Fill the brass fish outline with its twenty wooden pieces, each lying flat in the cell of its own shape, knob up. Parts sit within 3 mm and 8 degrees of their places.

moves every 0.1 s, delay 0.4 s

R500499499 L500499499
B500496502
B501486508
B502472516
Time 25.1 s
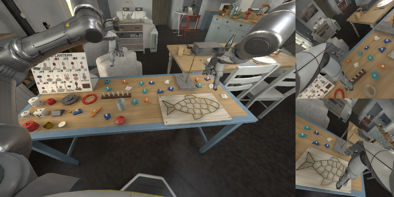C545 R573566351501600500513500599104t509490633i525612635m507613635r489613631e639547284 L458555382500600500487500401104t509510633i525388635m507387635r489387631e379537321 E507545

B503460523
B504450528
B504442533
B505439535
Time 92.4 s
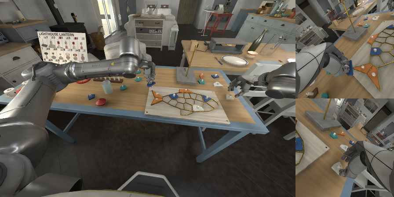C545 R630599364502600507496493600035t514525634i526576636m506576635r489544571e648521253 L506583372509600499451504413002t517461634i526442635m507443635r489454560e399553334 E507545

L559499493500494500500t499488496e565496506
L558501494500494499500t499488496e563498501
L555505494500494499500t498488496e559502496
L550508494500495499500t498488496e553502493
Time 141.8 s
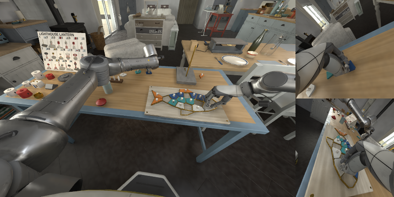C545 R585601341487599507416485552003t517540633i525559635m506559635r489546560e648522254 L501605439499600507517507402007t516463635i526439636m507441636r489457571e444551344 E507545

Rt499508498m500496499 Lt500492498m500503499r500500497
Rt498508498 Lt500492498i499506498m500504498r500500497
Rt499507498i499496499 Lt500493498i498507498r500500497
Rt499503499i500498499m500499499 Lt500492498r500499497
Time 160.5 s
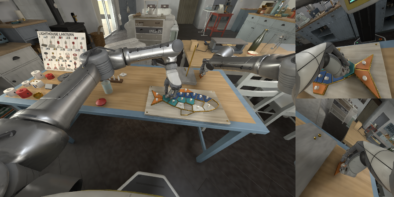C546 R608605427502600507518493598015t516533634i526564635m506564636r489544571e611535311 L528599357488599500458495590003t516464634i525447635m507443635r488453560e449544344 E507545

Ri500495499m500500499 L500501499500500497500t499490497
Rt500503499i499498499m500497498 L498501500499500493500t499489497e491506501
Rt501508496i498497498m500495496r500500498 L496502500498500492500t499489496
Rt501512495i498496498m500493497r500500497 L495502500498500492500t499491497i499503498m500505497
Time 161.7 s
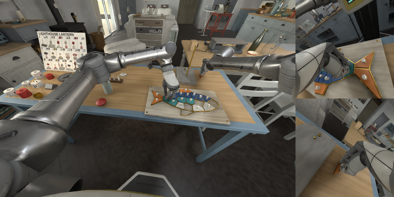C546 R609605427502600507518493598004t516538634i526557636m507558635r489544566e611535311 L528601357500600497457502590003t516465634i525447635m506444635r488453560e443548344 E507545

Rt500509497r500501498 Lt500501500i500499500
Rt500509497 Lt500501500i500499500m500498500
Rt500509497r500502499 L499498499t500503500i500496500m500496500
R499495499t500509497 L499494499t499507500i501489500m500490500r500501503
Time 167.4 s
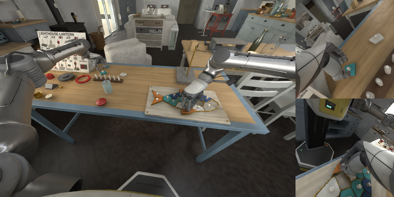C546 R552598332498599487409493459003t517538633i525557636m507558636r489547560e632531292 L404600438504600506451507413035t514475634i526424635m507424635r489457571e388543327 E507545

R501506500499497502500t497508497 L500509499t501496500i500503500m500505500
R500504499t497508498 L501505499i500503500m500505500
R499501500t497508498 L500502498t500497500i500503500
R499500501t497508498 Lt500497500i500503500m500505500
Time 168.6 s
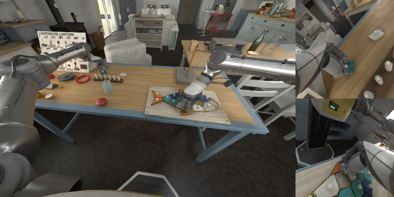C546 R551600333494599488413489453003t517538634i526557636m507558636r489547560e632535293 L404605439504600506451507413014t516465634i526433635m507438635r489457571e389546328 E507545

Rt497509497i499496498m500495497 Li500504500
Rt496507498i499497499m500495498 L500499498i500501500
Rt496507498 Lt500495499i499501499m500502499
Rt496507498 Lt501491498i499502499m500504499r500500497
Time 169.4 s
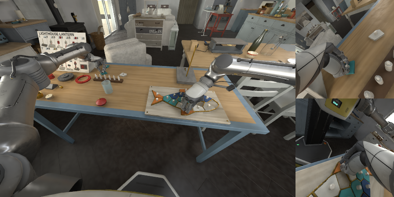C546 R552601333490599496413489453003t517539634i526557635m506558636r489547560e635535289 L404605439504600506451507413007t516463634i526439635m507442634r489457571e389546328 E507545

Rt496508497 Lt500493498i499506498r500500497
Rt497506498i499497499m500496498 Lt500493498r500499497
Rt499502500i500499500m500499500 L500495498t500492498r500499497
Rt500500501i500501500m500501500 L502490498t500493498r500499497
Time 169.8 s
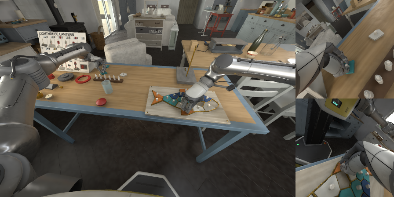C546 R552601333490599496413489453002t517539634i526557636m506558636r489547560e635535289 L403605439504600506451507413004t517461634i525439635m507444634r489457566e389546328 E507545

R501499499t500499500 L508483495t500493498r500499498
Ri500501500m500501500 L516479491t500493498i499506498r500499498
R500499499t500498500i500501500m500501500 L526477485500499500500t500492498i499507498m500502500r500499499e489482492
R500498499t499497500i500503500m500503500 L536478480499498500500t500491497r500498499e489478489
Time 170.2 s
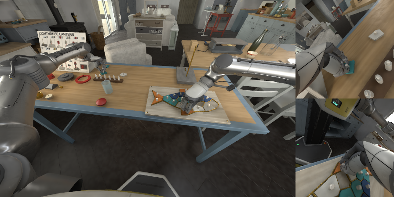C546 R552601333490599496413489453004t516538634i527557636m506558636r489547560e635535289 L404604439504600506451507413003t517461634i526439635m507445633r489456563e388545328 E507545

R500494499t499493500i500511500m500509499r500499503 L546478475499498499500t500489497i498508497m499503499e491476490
R502490499t498491500i499515500m500513499r500499506 L553478472499498499500t500489496i498509497e494480492
R508485497t498489500i499514500m500513500 L555482470499498499500t500488496e498484496
R515480494t499491500i499509500m500509500r500499506 L556487470498498499500t500489496i497510496m500501500
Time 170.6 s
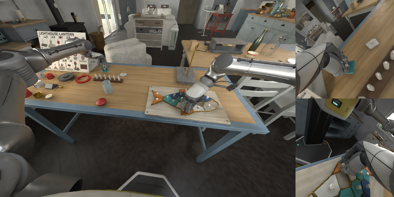C546 R552601333490599496413489453006t516537634i527559636m506560636r489547560e635535289 L412596434504600506452507413002t517460634i526439635m507446634r489455561e384540324 E507545

R526478489501500499500t499495500r500498505 L556492471498498499500t500490497i497510496m500502499
R538479486t500499500r500498504e514484472 L556495471498498499500t500490497
R548478483501500498500t500501500 L556497470499498499500t500489497
R555478480t500502500r500500501 L555498470499498499500t500489497m500501500
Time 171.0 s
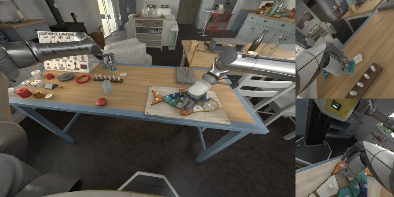C546 R555595332490599496413489453033t514525634i526575636m506575636r489546567e637532286 L437588421504600504455506411000t517459633i526438636m506448633r489453560e380529320 E507545

R559480479501499497500r500500501 L554499470498497499500t500489496e518500514
R559484479 L554500470t499489496e522499516
R559490479500500497500 L554500471499498500500t499489496e525500517
R558494480500500496500 L554500472499498500500t499489496e530502519
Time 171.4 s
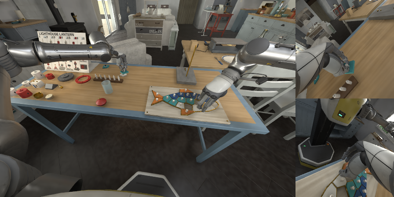C546 R571587326492600498412492453036t514524634i526576636m506576635r489544571e642527275 L458587410505600503458505409000t517460634i526439635m506449632r489453560e382528321 E507545

R553497481 L555500472498498499500t499489496e532502519
R546499482500500497500 L555499471498498499500t499489496e536501519
R536500486500500497500 L555499470499498499500t499489496e541501519
R527499489 L555499470499498500500t499489497e544501518
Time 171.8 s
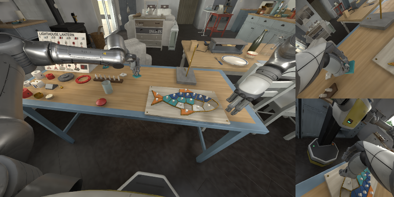C545 R597581318495600500412495452035t514525634i526576636m506576635r489544571e648523256 L482587398505600502461503408000t517460634i526439635m506449633r489453560e390528327 E507545

R517499493 L554500470499498500500t499489497e546500516
R510499496 L553500470499497499500t499489497e549502514
R504499498500500499500 L553499471499497499500t499489496i498511496e551500511
L553499471499498500500t499489496e554498508
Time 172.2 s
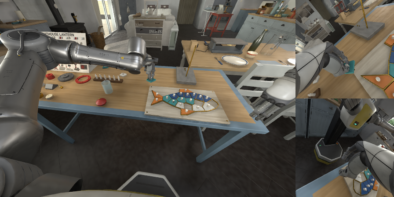C545 R616581311498600501412498452035t514525634i526576636m506576635r489544571e649521242 L509587384505600500465502406000t517460634i526439635m506449633r489453560e410528337 E507545

L554498470499498500500t499489496e556498505
L555498470499498499500t499489496e557500502
L555498470499498499500t499489496
L553500471499498499500t499489496
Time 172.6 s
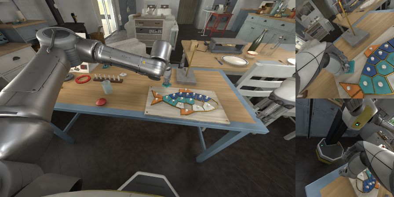C545 R619581310498600501412499452035t514525634i526576636m506576635r489544571e649520241 L529587373506600498469500405000t517460634i526439635m506449633r489453560e426527341 E507545

L548501474499498499500t499489496
L541504477500498500500t499489496e547503490
L532507481500498500500t498489496e539503490
L524511485t498489496
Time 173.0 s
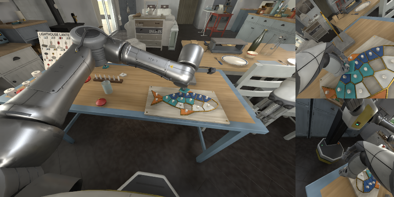C545 R619581310499600501412499452035t514525634i526576636m506576635r489544571e649520241 L554587360506600496472498404000t517459634i526439635m506449633r489453560e450527342 E507545

L515513490t498489496
L508515494500500499500t498489496
L503514497t498489496
L500511498t498489497
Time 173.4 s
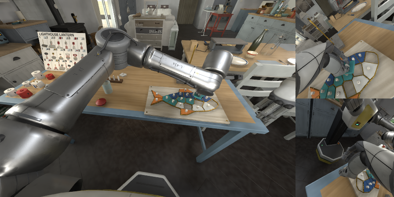C545 R619581310499600501412499452035t514525634i526576636m506576635r489544571e649520241 L570590351506600495475497403000t517460634i526439635m506449633r489453560e470528338 E507545

L499506498t498489497
L498503498t498489496
Lt498488496
Lt498488496
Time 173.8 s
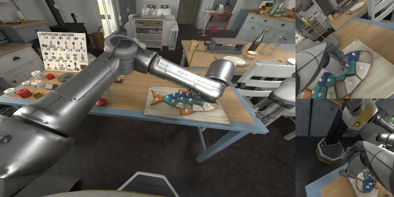C545 R619581310499600501412499452035t514525634i526576636m506576635r489544571e649520241 L574597349506600495475497403000t517460634i526439635m506449633r489453560e475533337 E507545

R499499499 Lt498489496i497511496
Lt498489496
Lt498489496
Lt498489496
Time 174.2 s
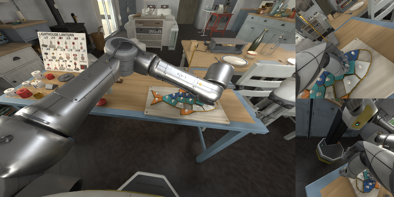C545 R619581310499600501412499452035t514525634i526576636m506576635r489544571e649520241 L574598349507600495475497403000t517460634i526439635m506449633r489453560e475534338 E507545

R498499499 L499499500t498488496
L498499500t498488496
R498498499 Lt498489496
Lt498489496
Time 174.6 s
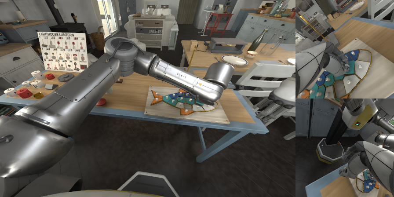C545 R619581310499600501412499452035t514525634i526576636m506576635r489544571e649520241 L574598349507600495475497403000t517460634i526439636m506449633r489453560e475534338 E507545

Lt498489496
Lt498489496
L498499499501495499500t498489496
L496500499501488497500t498489496
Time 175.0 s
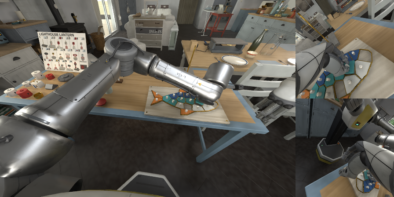C545 R618581310499600501412499452035t514525634i526576636m506576635r489544571e649520241 L574598349507600495475497403000t517460634i526439636m506449633r489453560e475534338 E507545

L496501498501488497500t497489497
L497502498501494498500t497489497
L498503499t497488496
L499504499t497488496
L499504500t497488496e503501499
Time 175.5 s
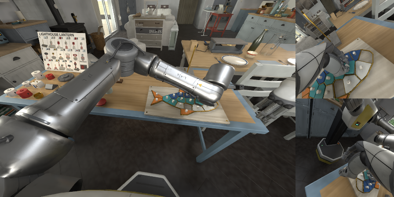C545 R618581310499600501412499452035t514525634i526576636m506576635r489544571e649520241 L573598349510599497485498401000t517460634i526439635m506449633r489453560e476535337 E507545

Lt497489496
L498500501t497489496
L497500502t497489496
L498500502502500501500t497489496
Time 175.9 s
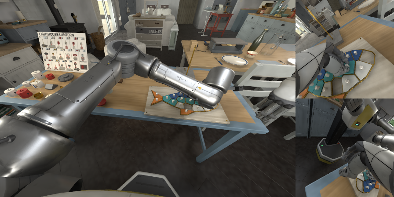C545 R618581310499600501412499452035t514525634i526576636m506576635r489544571e649520241 L573599349511599498488499401000t517460634i526439636m506449633r489453560e476536337 E507545

L499501499505500502500t497489496
L500502497507500503500t497488496
L500503496507500503500t497488496
L500502497506500502500t497488496
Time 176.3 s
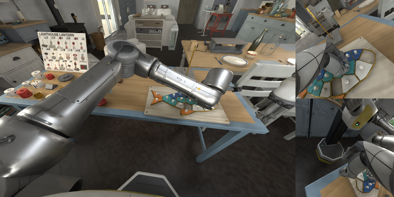C545 R618581310499600501412499452035t514525634i526576636m506576635r489544571e649520241 L572601350511599498488499401000t517460634i526439636m506449633r489453560e475536338 E507545

Lt497488496
Lt497488496
L499499499t497488496
Lt497488496
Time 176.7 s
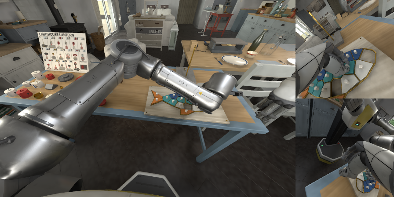C545 R618581310499600501412499452035t514525634i526576636m506576635r489544571e649520242 L573602349506600508488508401000t517460634i526440635m506450632r489453560e479536336 E507545

Lt498494498i499505498
Lt500501500i500501500
Li500499500m500499500
Lt500501500
L499498499t500501500i500499500m500498500
Lt500501500i500499500m500498500
L499496499t499505500i500495500m500493501
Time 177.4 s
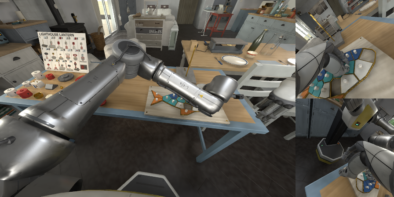C545 R618581310499600501412499452035t514525634i526576636m506576635r489544571e649520241 L573602349506599509488510401002t517462634i526438636m506449632r489453560e480535336 E507545

L499492499t499508500i499491499m500484502r500502505
L495487500t498511500i499490499m501481502
L488482501t498511500i500490500m501483502r500501506
L479479503499500501500t499506500m501490501r500501506e482485505
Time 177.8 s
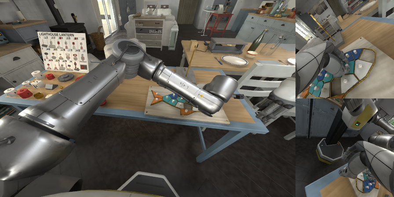C545 R618581310499600501412499452035t514525634i526576636m506576635r489544571e649520241 L573602349506599509488510401004t516463634i526437636m506448632r489453560e480535336 E507545

L469478505i500497500m500495501r500501505e473482507
L459477507499500501500r500501504e462483509
L450476509498500501500r500501502e453484509
L444478510e447485507
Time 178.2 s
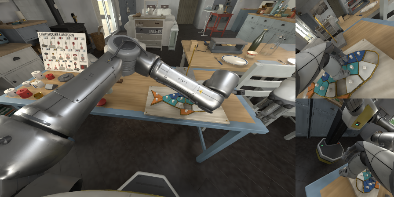C545 R618581310499600501412499452035t514525634i526576636m506576635r489544571e649520241 L568594350506599509488509401034t514475634i526424635m507426635r489455567e475531337 E507545

L443481510498499502500e447486504
L443486510498499502500e446492502
L444491511498500502500e446495499
L444496511498500502500e446497496
